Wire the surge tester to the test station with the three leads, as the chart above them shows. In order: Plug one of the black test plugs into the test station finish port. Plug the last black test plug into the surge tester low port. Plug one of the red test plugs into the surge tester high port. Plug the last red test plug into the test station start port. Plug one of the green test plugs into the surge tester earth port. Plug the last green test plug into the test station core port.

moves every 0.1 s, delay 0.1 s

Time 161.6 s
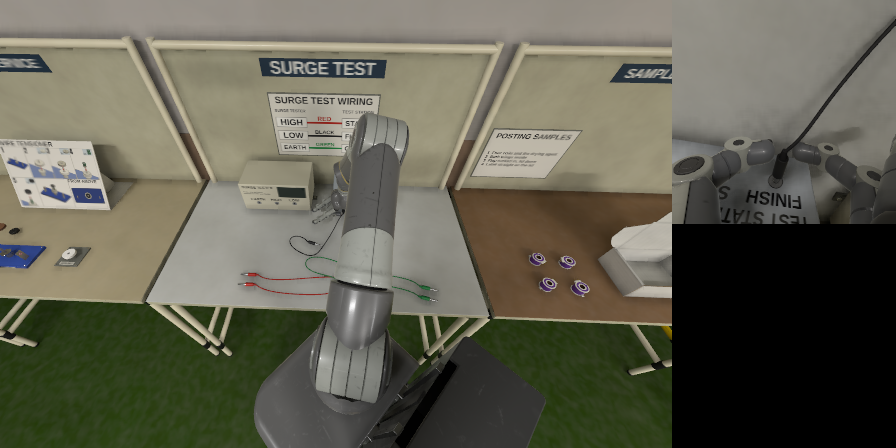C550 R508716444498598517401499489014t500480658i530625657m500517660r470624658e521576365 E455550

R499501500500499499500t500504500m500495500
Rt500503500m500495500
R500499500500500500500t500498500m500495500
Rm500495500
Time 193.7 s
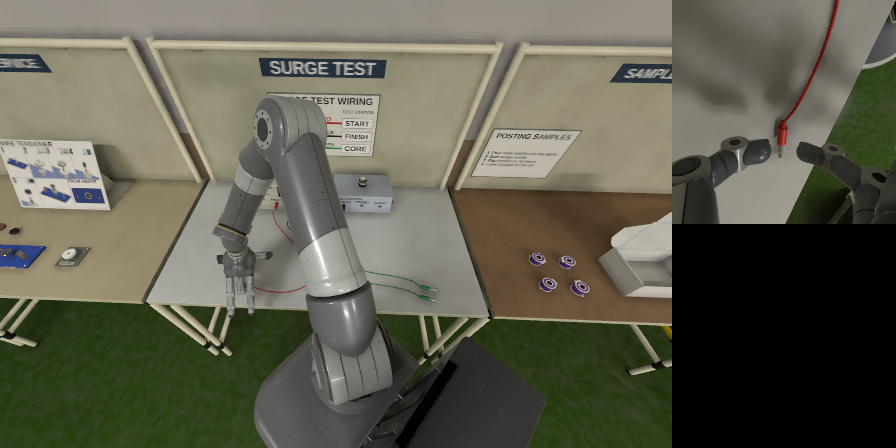C550 R419714364486599496515498401026t500474658i530624657m500524660r470625657e479563353 E455550

R497521499499503500500
R498520501500502500500
R500515500
R500509500
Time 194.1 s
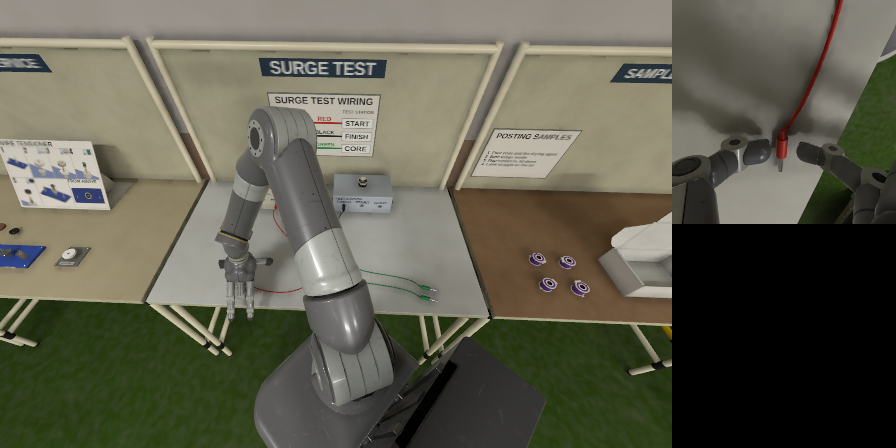C550 R418723363487599495511497401026t500474658i530624657m500524660r470625657e475569356 E455550

hold
R500501500
hold
hold
R499501500t500503500m500496500
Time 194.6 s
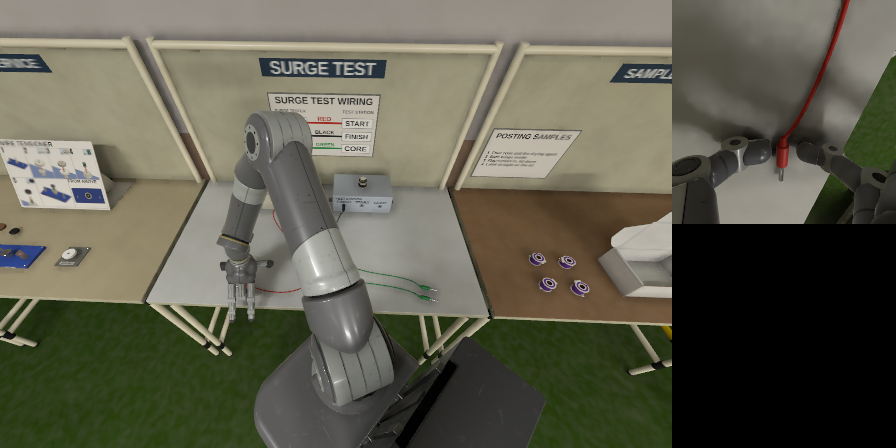C550 R418724363487599496511497401026t500475657i530624657m500524660r470625657e474569356 E455550

Rt500504500
Rm500495500
Rt500503500m500495500
Rt500503501
